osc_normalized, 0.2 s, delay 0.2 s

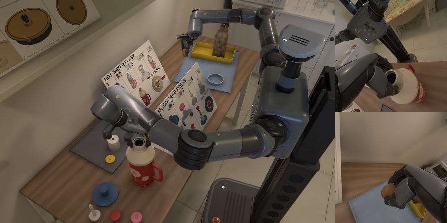R 556 -494 196, 0 0 -100, 49 -87 0, 32, tips 16 21 123, 26 69 125, 6 69 124, -14 43 56. L 523 271 237, 1 0 -100, 88 48 0, 42, tips 17 -17 123, 26 -75 124, 6 -76 124, -14 -42 56. Base. Camera 212 836 1055, 23 -67 -71, -95 -33 0

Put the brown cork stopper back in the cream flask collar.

[0.000, 0.000, 0.000, 0.000, 0.000, 0.000, 0.66, 0.000, 0.000, 0.000, 0.000, 0.000, 0.000, 0.000, 0.000, 0.000, 0.000, 0.000, 0.000, 0.000, 0.000, 0.000, 0.000, 0.000, 0.000, 0.43, 0.000, 0.000, 0.000, 0.000, 0.000, 0.000, 0.000, 0.000, 0.000, 0.000, 0.000, 0.000, 0.000, 0.000, 0.000]
